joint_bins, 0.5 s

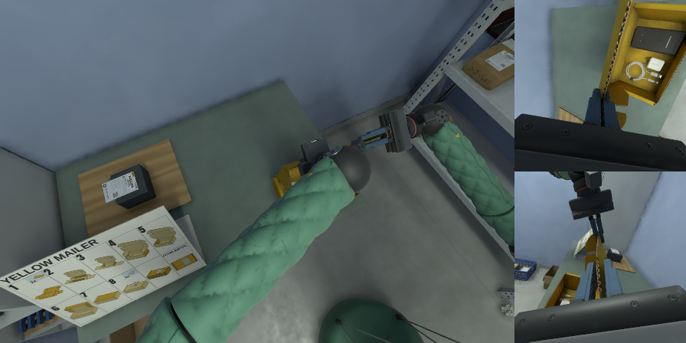R joints 25 19 -18 97 -74 66 -94, 789 -41 1077, 7 100 0, 86 -7 51, 14. L joints 87 45 -96 114 54 -71 -18, 801 139 1080, 51 -4 -86, -86 6 -51, 2. Torso joints 807. Base. Camera 598 350 1655, 37 -13 -92, -40 -91 -3

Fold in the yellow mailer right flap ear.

126 134 133 130 134 132 127 57 128 128 128 128 128 128 128 1 128 128 128 128
